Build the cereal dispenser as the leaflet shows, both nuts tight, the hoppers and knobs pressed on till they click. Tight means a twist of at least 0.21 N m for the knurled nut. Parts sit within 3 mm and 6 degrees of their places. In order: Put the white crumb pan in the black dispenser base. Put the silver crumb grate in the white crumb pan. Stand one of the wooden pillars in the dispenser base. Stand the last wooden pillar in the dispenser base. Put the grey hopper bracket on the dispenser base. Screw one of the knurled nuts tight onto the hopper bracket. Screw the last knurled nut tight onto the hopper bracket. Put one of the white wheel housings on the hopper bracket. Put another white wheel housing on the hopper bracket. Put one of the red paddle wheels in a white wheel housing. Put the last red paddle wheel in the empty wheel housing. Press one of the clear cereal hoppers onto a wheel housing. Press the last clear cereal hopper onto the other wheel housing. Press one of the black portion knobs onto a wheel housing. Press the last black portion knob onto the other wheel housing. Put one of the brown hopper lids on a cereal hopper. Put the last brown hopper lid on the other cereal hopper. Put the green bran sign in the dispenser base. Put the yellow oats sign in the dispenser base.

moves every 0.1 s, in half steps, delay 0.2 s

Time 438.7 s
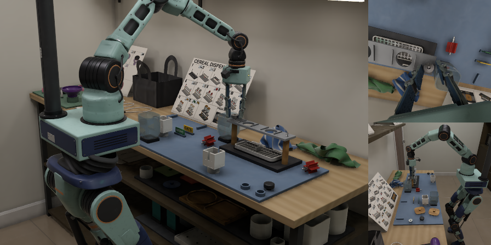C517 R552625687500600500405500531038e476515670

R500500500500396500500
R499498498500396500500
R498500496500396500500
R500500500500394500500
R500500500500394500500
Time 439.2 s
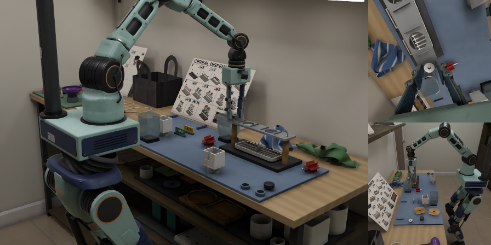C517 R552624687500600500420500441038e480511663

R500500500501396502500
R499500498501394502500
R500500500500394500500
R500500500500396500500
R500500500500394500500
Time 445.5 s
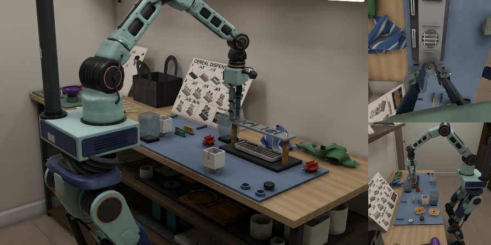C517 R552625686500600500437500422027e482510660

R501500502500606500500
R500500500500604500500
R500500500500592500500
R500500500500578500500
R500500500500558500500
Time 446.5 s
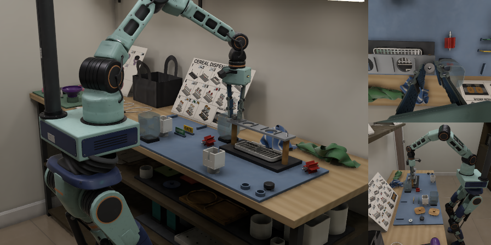C517 R553625687500600500417500556027e476515670

R498500501500500500511
hold
hold
hold
hold
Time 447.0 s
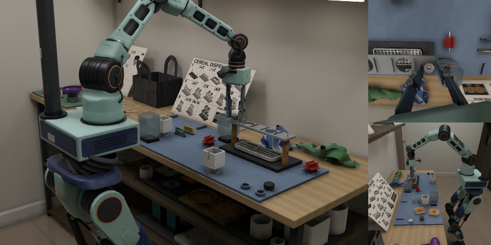C517 R552625687500600500418500557038e475515670

R502500499500486500500e501502502
R502500499500468500500
R500500500500448500500
R500498500500430500500
R498500501498414501500
R498500501498400501500
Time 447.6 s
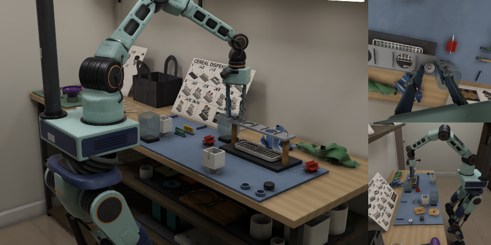C517 R553625687500600500407500537038e476514669

R498500501500394500500
R499500498500394500500
R499502498501394502500
R500500500501394502500
R500500500500394500500
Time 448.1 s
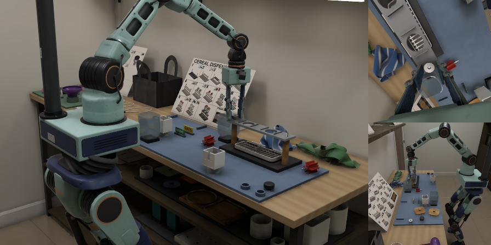C517 R552625687500600499414500449038e480511663

R500500500500394500500
R499500498500394500500
R501500497500396500500
R499500498500394500500
R499500498501394502500
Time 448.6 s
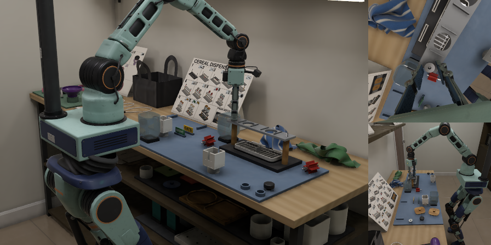C517 R552625686500600500496500400038e485508655

R499500498501392502500
R502500499500396500500
R501500502500396500500
R501500502500394500500
R502500499500394500500
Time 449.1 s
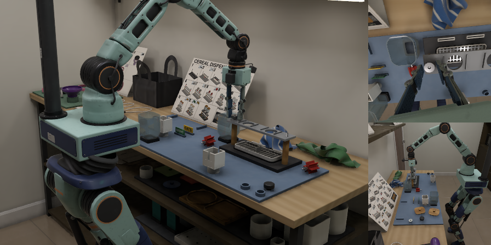C517 R552625686500600500582500442038e489507647

R501500497500394500500
R502500499500392500500
R500500500500392500500e515504479
R501500502500394500500
R501500502500392500500
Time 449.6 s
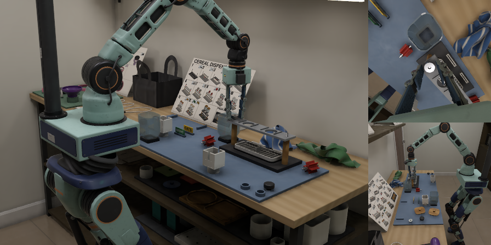C517 R553625686500600500593500537038e494508640

R503500501500394500500
R501500502500396500500
R500500500501394502500
R500500500501394502500
R500500500500406500500
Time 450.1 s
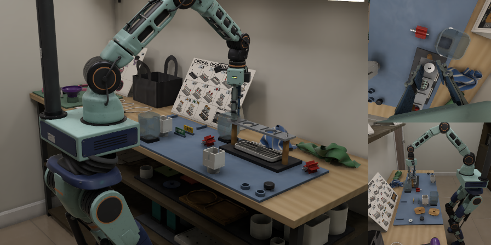C517 R553625686500600500520500598038e499510634

R499500503500422500500
R498500501500440500500
R500500500500458500500
R498500501500478500500
hold
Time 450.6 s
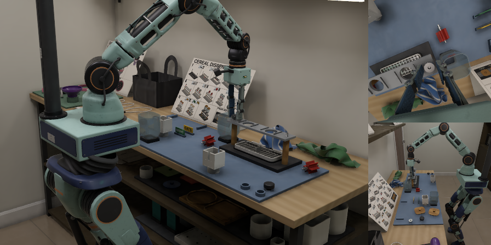C517 R553625686500600500443500582038e503512629

hold
R500500500500500500485
hold
hold
hold
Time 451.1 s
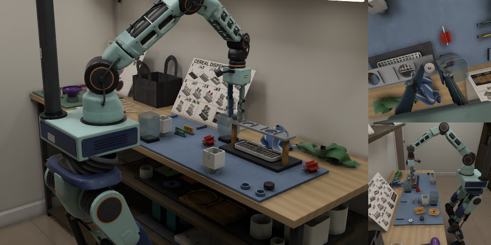C517 R553625687500600500435500576037e503512628

hold
hold
R500500500500516500500
R500502500500534500500
R500502500500552500500
R500502500500570500500
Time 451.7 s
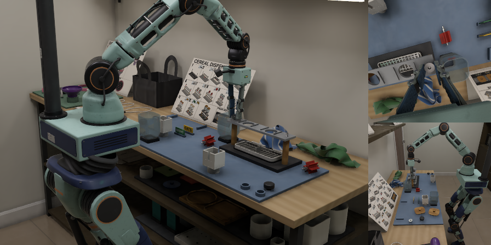C517 R553625687500600500439500579027e503512628

R500500500500586500500
R499500498500598500500
R499500498500606500500
R499500498500606500500
R499500498498606501500
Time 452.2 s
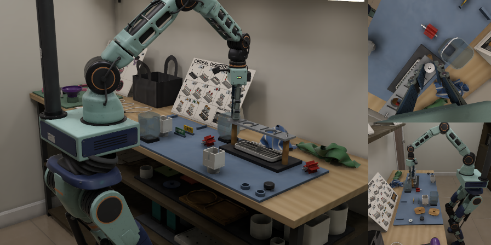C517 R553625686500600500503500600027e500510633

R498500501498606501500
R497500499498606501500
R497500499500604500500
R497500499500608500500
R497500499498606501500
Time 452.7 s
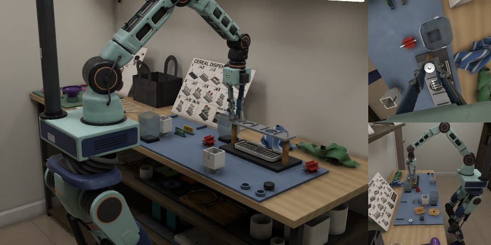C517 R553625686500600501586500552027e495508639

R497500499498604501500
R497500499498606501500
R497500499498604501500
R497500499500608500500e480502534
R497500499500606500500
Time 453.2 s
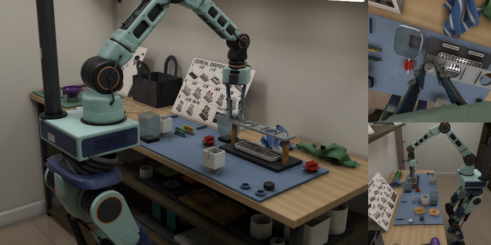C517 R553625686500600500590500456027e490507646

R498500501498608501500
R498502501498608501500
R498502501500606500500
R498500501500606500500
R498500501500606500500
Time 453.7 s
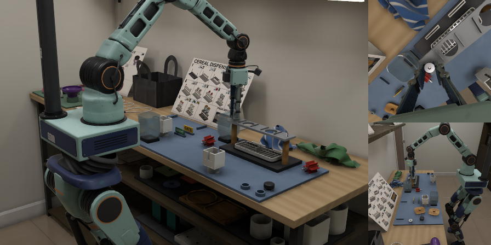C517 R552625686500600500511500401027e485508654

R500502500500606500500
R500502500500608500500
R500502500498606501500
R500502500498606501500
R500502500500604500500
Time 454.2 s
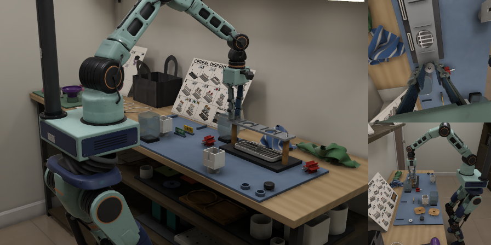C517 R552625687500600500423500436027e481510661

R500502500500604500500
R500502500500594500500
R500500500498580501500
R500500500498560501500
R498500501500542500500
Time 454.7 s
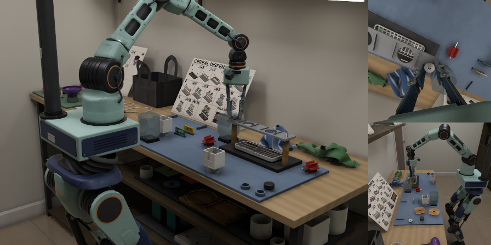C517 R553625687500600500403500526027e477514668

R498500501500524500500
hold
hold
R498500501500504500500
R498500501500512500500
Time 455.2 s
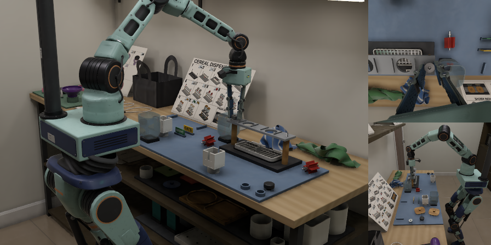C517 R553625687500600500418500557027e476516671

R498500501500520500500
R500500500500526500500
R500500500500532500500
R500500500500538500500
R500500500500536500500
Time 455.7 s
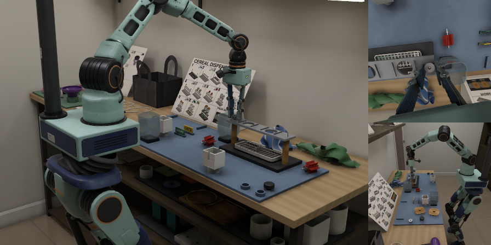C517 R553625687500600500427500569027e475516672

R500500500500530500500
R500500500500522500500
R498500501500516500500
R498500501500510500500
hold
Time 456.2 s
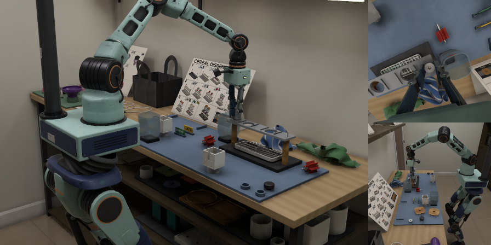C517 R553625687500600500450500587027e474518674

hold
R498500501500500500514
R498500501500500500511
R500500500
hold
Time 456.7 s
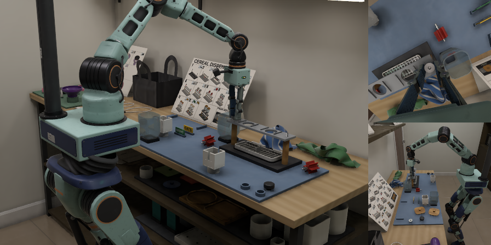C517 R553625687500600500454500589029e474518674

hold
hold
R500500500500484500500
R500500500500466500500
R502500499500448500500e506494493
